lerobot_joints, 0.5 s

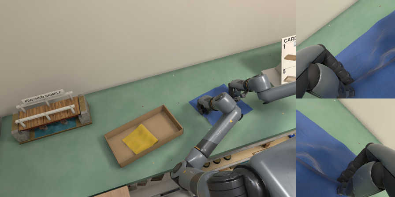R joints 71 79 -100 121 30 -43 85, 555 -206 18, 0 0 -100, 99 11 0, 0, tips 16 36 125, 24 51 125, 6 52 126, -13 48 121. L joints 32 13 -54 102 -1 -94 69, 533 -32 17, 1 0 -100, -99 -12 -1, 0, tips 17 -34 125, 24 -51 125, 6 -49 125, -13 -47 120. Torso joints 657. Camera -50 464 1027, 60 -19 -77, -38 -92 -7
{"right_j1.pos": 70.5, "right_j2.pos": 78.5, "right_j3.pos": -100.4, "right_j4.pos": 121.2, "right_j5.pos": 29.9, "right_j6.pos": -42.9, "right_j7.pos": 85.3, "right_grip.pos": 0, "right_thumb_x.pos": 16.3, "right_thumb_y.pos": 35.9, "right_thumb_z.pos": 125.1, "right_index_x.pos": 23.8, "right_index_y.pos": 50.7, "right_index_z.pos": 124.9, "right_middle_x.pos": 5.6, "right_middle_y.pos": 52.2, "right_middle_z.pos": 125.7, "right_ring_x.pos": -12.6, "right_ring_y.pos": 47.6, "right_ring_z.pos": 121.3, "left_j1.pos": 31.6, "left_j2.pos": 13.4, "left_j3.pos": -53.8, "left_j4.pos": 102.0, "left_j5.pos": -1.2, "left_j6.pos": -93.7, "left_j7.pos": 68.9, "left_grip.pos": 0, "left_thumb_x.pos": 16.6, "left_thumb_y.pos": -34.3, "left_thumb_z.pos": 124.8, "left_index_x.pos": 23.8, "left_index_y.pos": -50.8, "left_index_z.pos": 125.0, "left_middle_x.pos": 5.6, "left_middle_y.pos": -49.2, "left_middle_z.pos": 125.4, "left_ring_x.pos": -12.6, "left_ring_y.pos": -47.5, "left_ring_z.pos": 120.5, "t1.pos": 657.5}

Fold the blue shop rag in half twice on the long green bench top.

{"right_j1.pos": 72.5, "right_j2.pos": 80.6, "right_j3.pos": -99.7, "right_j4.pos": 123.9, "right_j5.pos": 33.3, "right_j6.pos": -44.3, "right_j7.pos": 83.3, "right_grip.pos": 0, "right_thumb_x.pos": 19.3, "right_thumb_y.pos": 59.6, "right_thumb_z.pos": 117.0, "right_index_x.pos": 22.9, "right_index_y.pos": 40.9, "right_index_z.pos": 120.4, "right_middle_x.pos": 5.6, "right_middle_y.pos": 44.5, "right_middle_z.pos": 121.6, "right_ring_x.pos": -12.1, "right_ring_y.pos": 47.6, "right_ring_z.pos": 121.3, "left_j1.pos": 32.6, "left_j2.pos": 13.1, "left_j3.pos": -52.6, "left_j4.pos": 104.0, "left_j5.pos": -0.3, "left_j6.pos": -96.4, "left_j7.pos": 67.4, "left_grip.pos": 0, "left_thumb_x.pos": 18.7, "left_thumb_y.pos": -56.8, "left_thumb_z.pos": 117.2, "left_index_x.pos": 22.9, "left_index_y.pos": -38.9, "left_index_z.pos": 120.3, "left_middle_x.pos": 5.6, "left_middle_y.pos": -42.8, "left_middle_z.pos": 121.6, "left_ring_x.pos": -12.2, "left_ring_y.pos": -48.2, "left_ring_z.pos": 120.4, "t1.pos": 657.2}
